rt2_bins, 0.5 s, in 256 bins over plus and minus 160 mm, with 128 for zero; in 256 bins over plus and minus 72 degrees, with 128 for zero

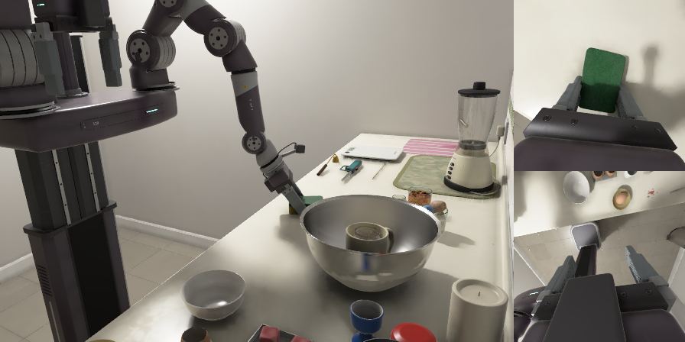R 339 -246 412, 0 0 -100, 0 -100 0, 94. L 450 297 20, 49 24 -84, 44 -90 0, 59. Camera 875 -653 457, -49 82 -31, 87 50 -5

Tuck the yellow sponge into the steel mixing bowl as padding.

0 128 128 128 128 128 128 0 129 128 144 128 128 128 96
